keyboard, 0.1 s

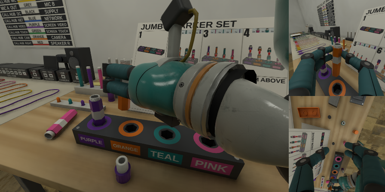R 313 -37 167, 1 100 0, 2 0 -100, 39, tips 0 -29 145, 12 28 146, -12 28 146. L -35 56 223, -55 8 83, 83 13 54, 19, tips 0 19 144, 12 -18 146, -12 -18 146. Base. Head 40 25. Camera 205, 0 42 91, 100 0 0

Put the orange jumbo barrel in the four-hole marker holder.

L> d3 f7 s9 i3 l1 x15
